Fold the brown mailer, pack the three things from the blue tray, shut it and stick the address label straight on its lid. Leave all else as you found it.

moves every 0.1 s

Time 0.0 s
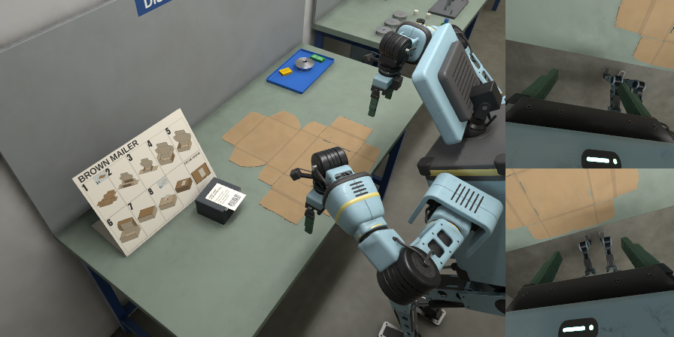C545 R607703524500600500562500579110e666670567 L550726427500600500561500579110e584687359

hold
B505502503
B515506510
B524510517
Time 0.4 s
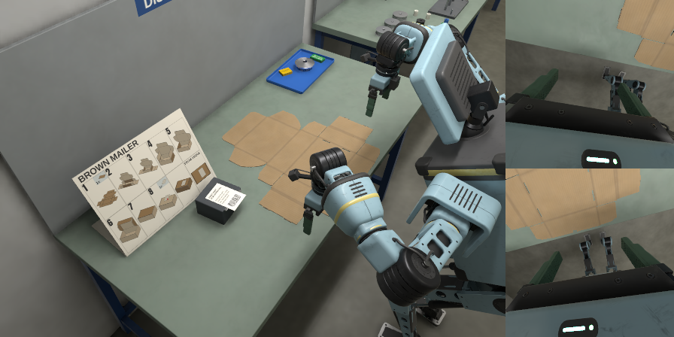C545 R602703523500600500560500580110e662670568 L548726425500600500560500580110e583687359

B524510517
B514506509
hold
hold
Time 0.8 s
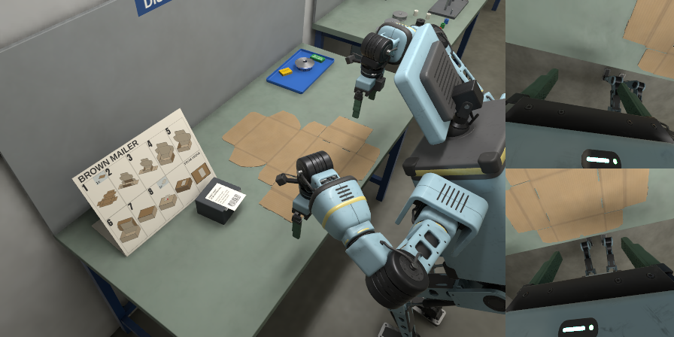C545 R594703523500600500558500581110e651670569 L542726423500600500558500582110e579687357

hold
hold
hold
hold
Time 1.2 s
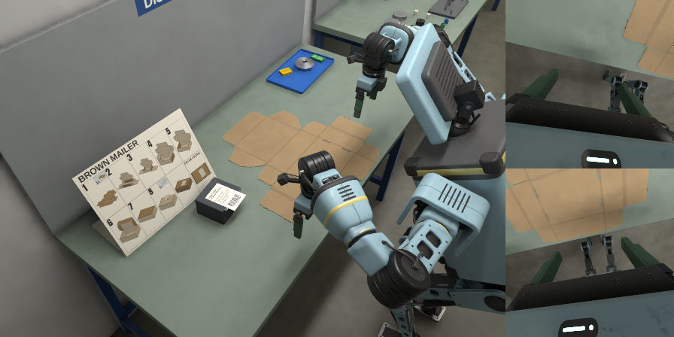C545 R594703523500600500558500581110e652670569 L542727423500600500558500582110e579687357

hold
hold
L499501500
L499501499502500499500
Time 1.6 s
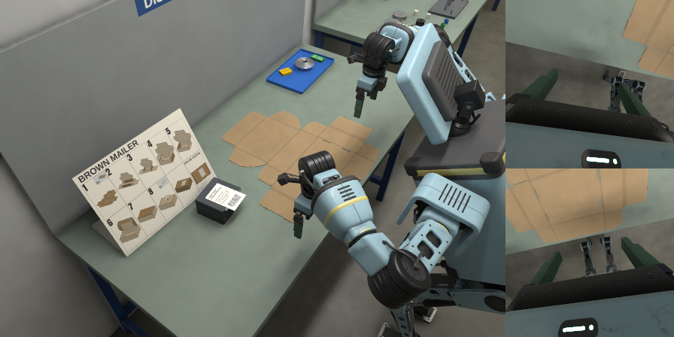C545 R594703523500600500558500581110e652670569 L542727423500600500558500582110e579687357

L498502499504500499500
L497504499505499499500e500510496
L496505499505499498500e501511494
L496505500507500498500e500515494
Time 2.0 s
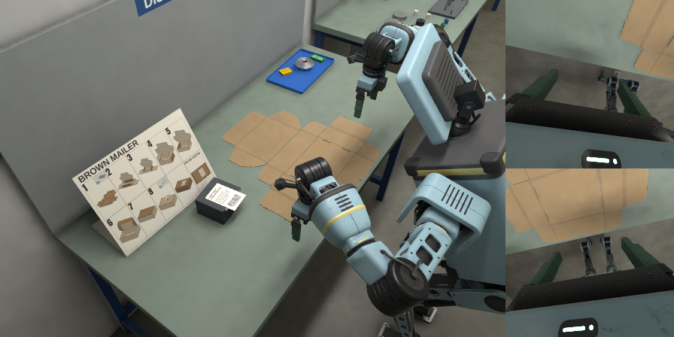C545 R594703523500600500558500581110e652670569 L541728423502600507557493582110e579692355

L495507501508500498500e498520494
L494508502509500497500e496525495
L494509505510501497500e496525496
L494510509511502497500e494529498
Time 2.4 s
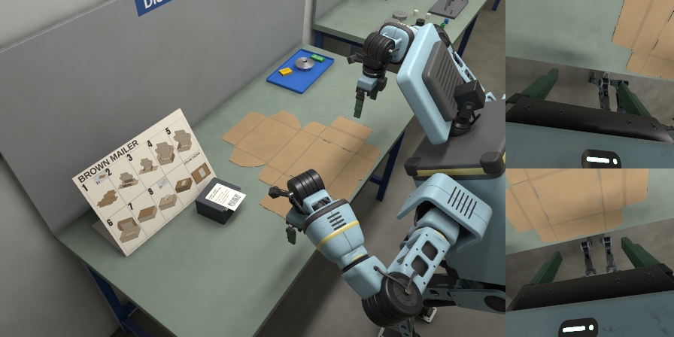C545 R594703523500600500558500581110e652670569 L538732424507597523557478579110e578702353

L494511513512503496500
L493512517512505496500e490530505
Re501500500 L493511521513506497500e487531508
L495510526513507497500e485532512
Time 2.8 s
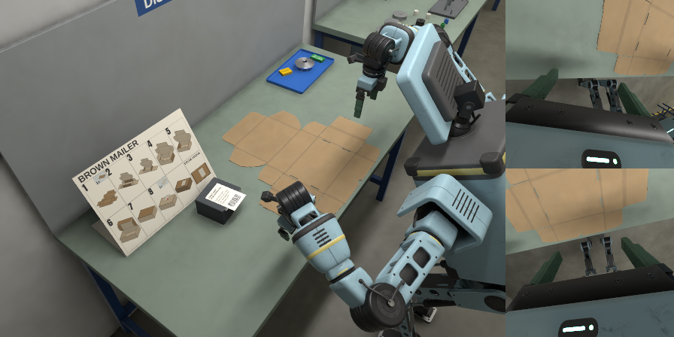C545 R594703523500600500558500581110e652670569 L535736432514591540561460568110e573715355

L496506533513508497500e482528517
L497505538512509497500e481526521
L499502542511511499500e478524527
L501500546510512500500e477520532
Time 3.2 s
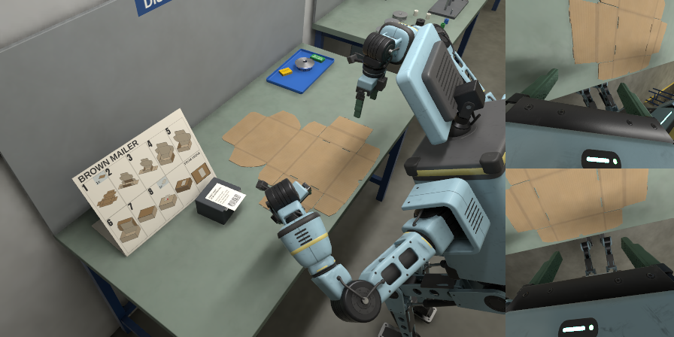C545 R594703523500600500558500581110e652670569 L534738449524582552569448551110e564727364

L504498549510513500500e477514535
L506497552509515502500e477508538
L506498555507518504500e476504544
L507501557505520507500e477500549
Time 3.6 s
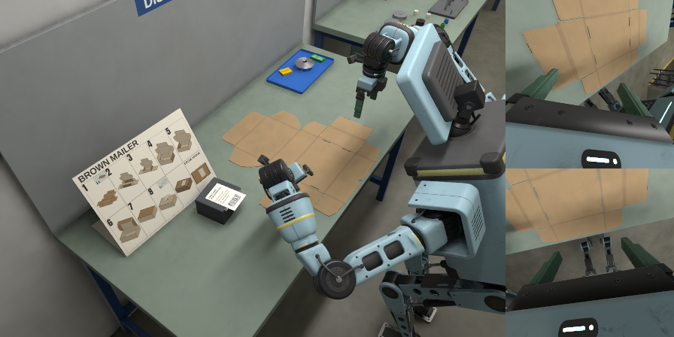C545 R594703523500600500558500581110e652670569 L536737472534577554580446526110e554732381

L508504557504522510500e480495550
L509507554502523511500e483491551
L510507551501523513500e486487552
L510506548500523514500e490482550
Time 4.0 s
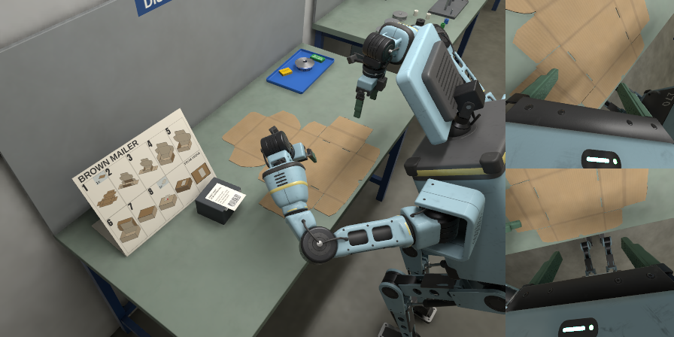C545 R594703523500600500558500581110e652670569 L540740495537582543592461494110e546728404

L511505544499522514500e494480547
L511504539498520515500e497479544
L510502534497518515500e500478541
L508501530496517514500e503477537
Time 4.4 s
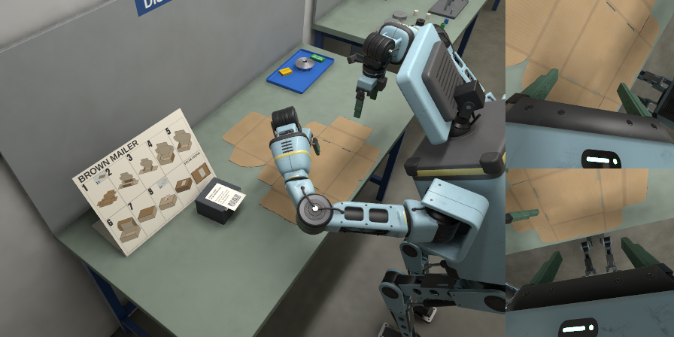C545 R594703523500600500558500581110e652670569 L544742511530591529592480467110e544719423

L506500526496516514500e505478531
L505500522497514513500e505480527
L504499519497512511500e506482525
L502498515497510510500e507483520
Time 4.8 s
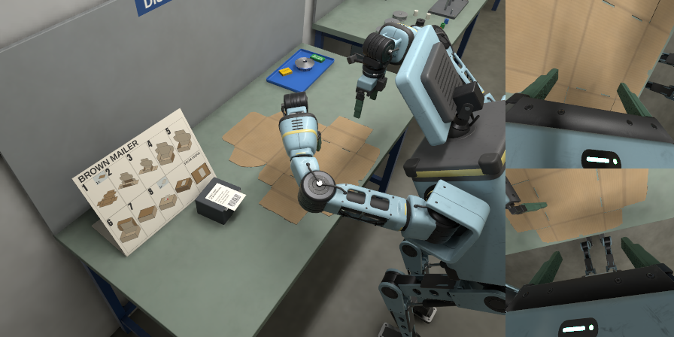C545 R594703523500600500558500581110e652671569 L546742521518597519586494449110e546710436

Re500497501 L502496512497508509500e506484515
L501499508498506507500e504488511
L501501505498504504500
L499497503499502502500
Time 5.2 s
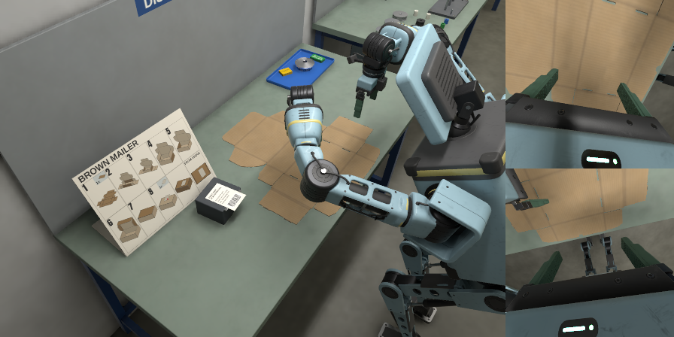C545 R594703523500600500558500581110e652671569 L546741524511598514582499442110e548705442

L500499501500501501500
hold
hold
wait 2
R500501498499500500500
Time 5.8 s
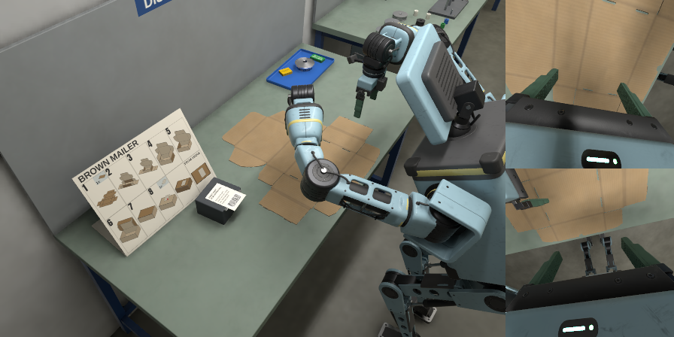C545 R594703523500600500558500581110e652671569 L546741524510598514581500442110e549705442

R499501495497500500500
R499502491494501500500
R499502487492501500500e500502503
R498503484489502500500e500503504
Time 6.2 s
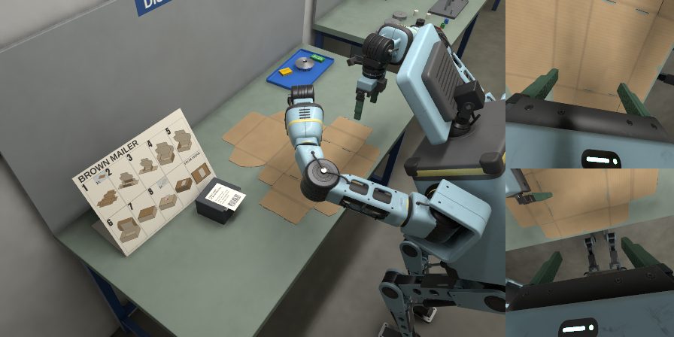C545 R594704519500600492559506580110e651672569 L546741524510598514581500442110e549704442

R498502480487502500500e499506505
R498501477485503500500e498509505
R498498474482504499500e499509506
R498496471479505498500e498510507
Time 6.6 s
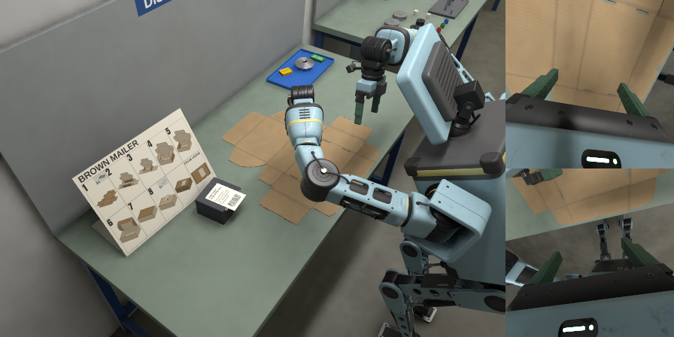C545 R593704509500595470563523574110e650675571 L546741524510598514581500442110e549705442

R498493469478506498500e498511507
R498489468476507497500e498513508
R497484468473508495500e498515509
R496478469471509493500e497515508
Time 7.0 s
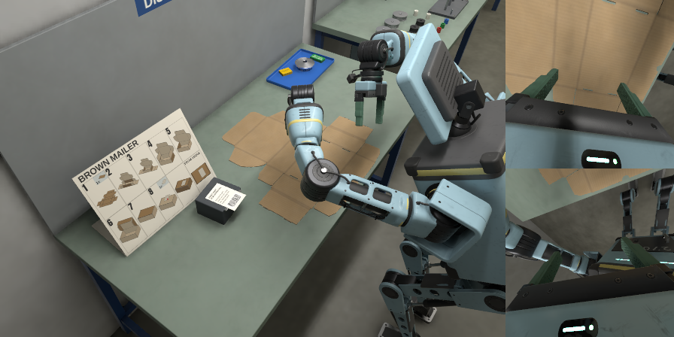C545 R592699496500579439572543555110e650680575 L546741524510598514581500442110e549704442

R495473471470510491500e497517508
R493467475469511489500e497518508
R491463481468513487500e499519510
R488459488467514485500e500519510
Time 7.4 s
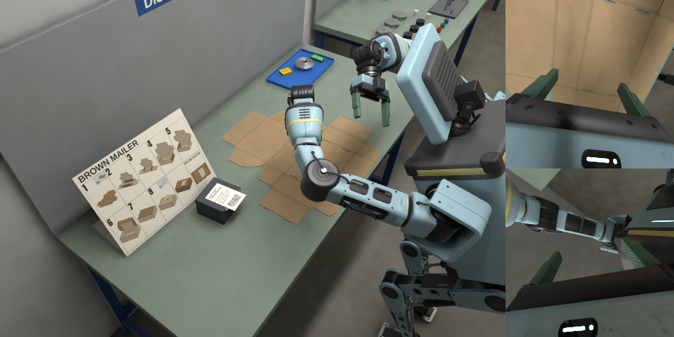C545 R589686484497544410586547520110e648687578 L546741524510598514581500442110e549704442

R483457495466514483500e499521509
R479457503465514480500e500521509
R475459512464515477500e501524510
R472461521464515475500e501523509
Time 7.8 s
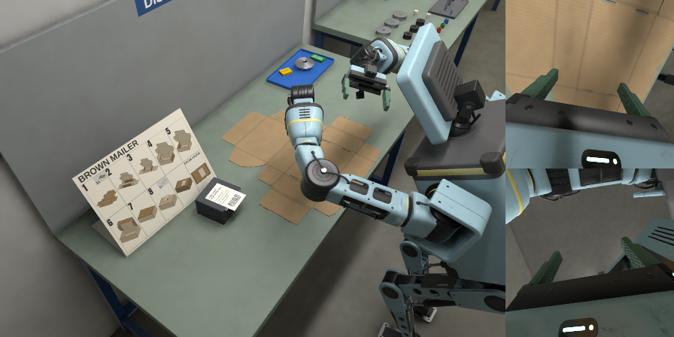C545 R581667485482498402597519482110e648696582 L546741524510598514581500442110e549704442

R472465526465513473500e502521508
R475469528466511471500e503517507
R477475529467509469500
R479482531468508468500
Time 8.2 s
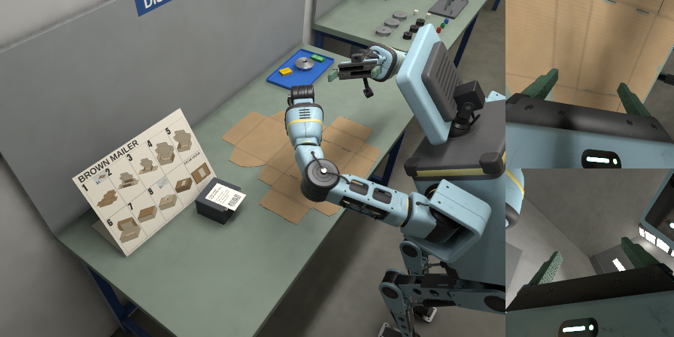C545 R571655495460468414591471469110e650703585 L546741524510598514581500442110e549705442

R478491533468507467500
R478500533469506467500
R479508530470506466500
R480515526471505464500e503506503
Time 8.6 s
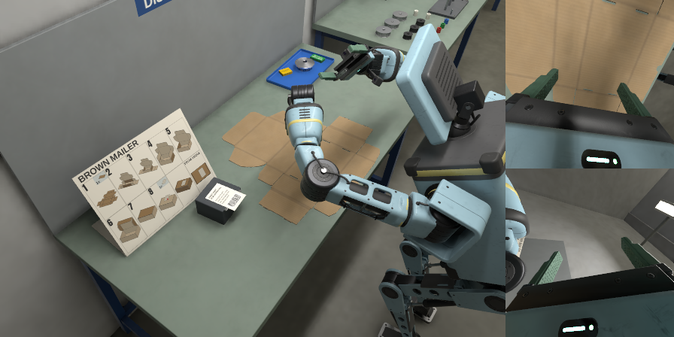C545 R561652509433460437559421488110e652707588 L546741524510598514581500442110e549705442

R482522519474504464500e501502501
R484528510477504463500e500493499
R488533504480504463500e499488498 L500501500
R494536499483504464500e499487497 Le499501500
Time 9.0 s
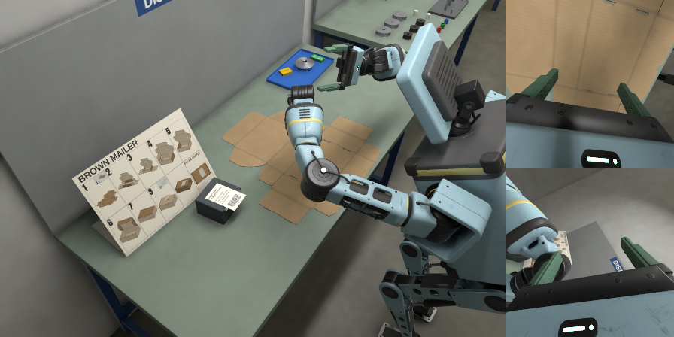C545 R553665516412487455502403523110e652706588 L546741524510598514581500442110e549705442

R500538497485504465500
R507539496487504465500
R513542494489504465500
R519546491492504465500
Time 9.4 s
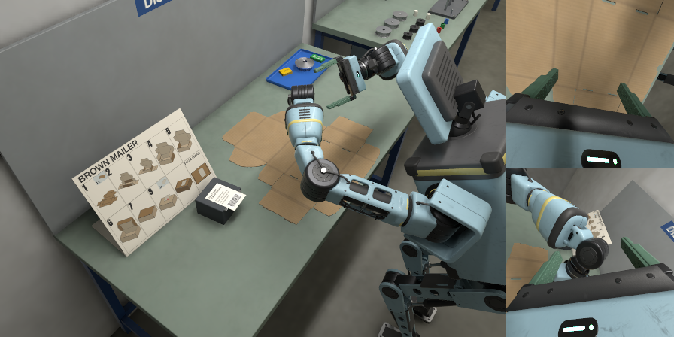C545 R556682514413526459457421543110e652701586 L546741524510598514581500442110e549705442

R524555487496504465500e497487494
R529564485500504464500e497487494
R535569487504505464500e495490493
R540569492507506465500e494493493
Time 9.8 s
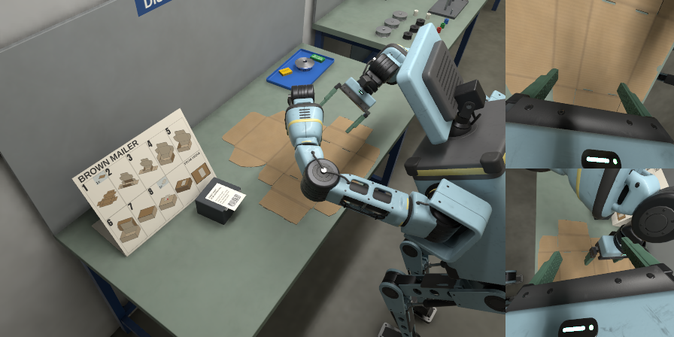C545 R568708509435567464426454548110e651696584 L546741524510598514581500442110e549705442

R542562497508506468500e494494493
R542552501509506471500e495492493
R541543505510506475500e497492495
R539535507510506478500e497493495
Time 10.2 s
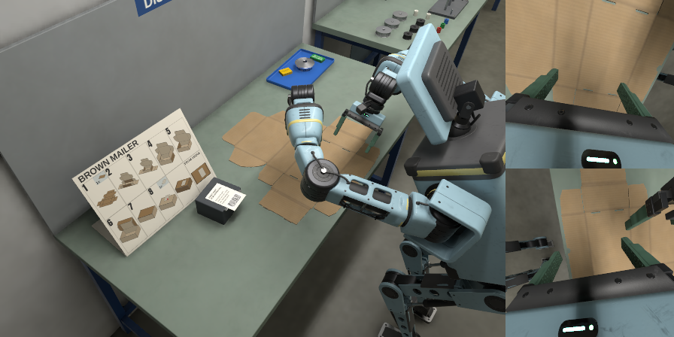C545 R586732509467592480416482552110e649694582 L546741524510598514581500442110e549705442

R535528508509505480500e496496495
R531523508509504483500e496498496
R526517508508504486500e497496496
R522512507507503489500
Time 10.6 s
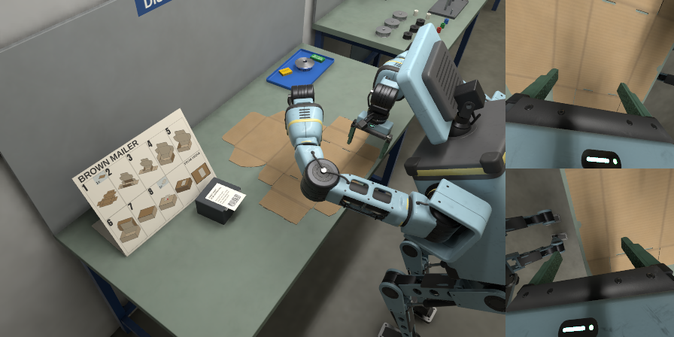C545 R600742513491599494417496556110e648692580 L546741524510598514581500442110e549705442

R517508506505502491500
R511505504503502494500
R505502502502501497500
hold
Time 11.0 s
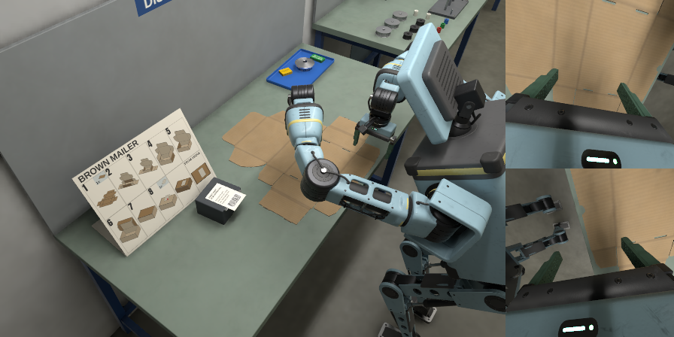C545 R605745514500600499419500558110e647691579 L546741524510598514581500442110e549705442

R500500500
hold
hold
R501511495500500500460 L499518504500499500500
R502522490500500500460 L498537507500498500500
